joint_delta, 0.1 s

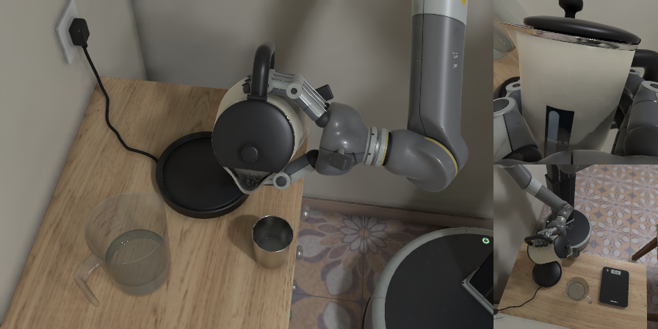R joints 85 82 33 127 16 -125 38, 470 -407 187, 67 -74 4, -46 -37 81, 127, tips 0 -87 173, 30 63 178, 0 63 178, -30 64 178. Torso joints 928. Camera 817 41 886, -34 -46 -82, -80 60 0

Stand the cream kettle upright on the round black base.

R509492516487484547547485t500533506i500481500m500483500r500488500 T501
